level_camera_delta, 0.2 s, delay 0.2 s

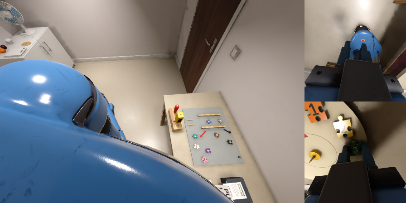R 614 868 -492, 0 100 0, 5 0 -100, 31. L -306 743 337, 0 100 0, 99 0 15, 26. Base. Camera 912, 0 85 52, 100 0 0

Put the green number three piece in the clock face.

R500501501500500500510 L500500500 B500500500
